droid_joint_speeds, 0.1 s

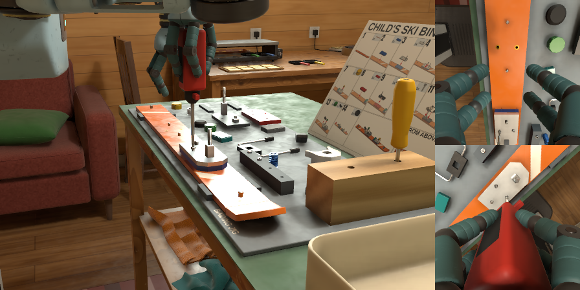R joints 88 43 -74 129 -82 103 41, 336 -136 1016, 0 1 -100, -70 -72 0, 16, tips 19 -16 129, 19 16 129, -19 18 130, -19 -19 130. L joints 86 39 -88 125 -93 90 86, 355 59 944, 0 0 -100, 100 0 0, 40, tips 19 28 131, 19 -28 131, -19 -28 131, -19 28 131. Torso joints 681. Base. Camera 89 -955 1140, 32 90 -30, 94 -34 0

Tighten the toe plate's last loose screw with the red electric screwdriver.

[-0.03, -0.03, -0.03, -0.01, -0.04, -0.02, 0.01, 0.99, 0.000, 0.000, 0.000, 0.000, 0.000, 0.000, 0.000, 0.000, 0.000, 0.000, 0.000, 0.000, 0.00, -0.01, 0.00, -0.01, 0.00, 0.00, -0.01, 0.64, 0.000, 0.000, 0.000, 0.000, 0.000, 0.000, 0.000, 0.000, 0.000, 0.000, 0.000, 0.000, 0.000, 0.000, 0.000, 0.00]
